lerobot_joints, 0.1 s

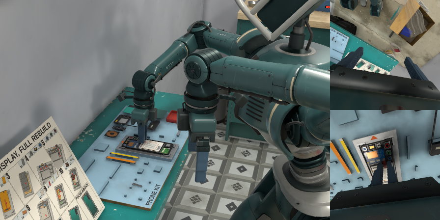R joints 83 67 -105 112 -101 71 67, 395 -312 826, 0 0 -100, -34 -94 0, 12. L joints -6 123 27 128 -53 84 -134, 306 282 1098, 0 0 -100, 0 100 0, 110. Torso joints 379. Base. Camera 456 1147 1625, -8 -90 -43, -100 7 4
{"right_j1.pos": 83.5, "right_j2.pos": 66.8, "right_j3.pos": -105.3, "right_j4.pos": 111.8, "right_j5.pos": -100.5, "right_j6.pos": 71.3, "right_j7.pos": 66.9, "right_grip.pos": 11, "left_j1.pos": -5.8, "left_j2.pos": 122.8, "left_j3.pos": 26.6, "left_j4.pos": 128.1, "left_j5.pos": -52.9, "left_j6.pos": 83.8, "left_j7.pos": -134.4, "left_grip.pos": 100, "t1.pos": 379.3, "forward.pos": 0.0, "left.pos": 0.0, "turn_left.pos": 0.0}

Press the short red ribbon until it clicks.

{"right_j1.pos": 83.5, "right_j2.pos": 66.7, "right_j3.pos": -105.3, "right_j4.pos": 112.0, "right_j5.pos": -100.9, "right_j6.pos": 71.4, "right_j7.pos": 67.2, "right_grip.pos": 11, "left_j1.pos": -5.8, "left_j2.pos": 122.8, "left_j3.pos": 26.6, "left_j4.pos": 128.2, "left_j5.pos": -52.9, "left_j6.pos": 83.8, "left_j7.pos": -134.4, "left_grip.pos": 100, "t1.pos": 379.3, "forward.pos": -0.1, "left.pos": 0.0, "turn_left.pos": 0.0}
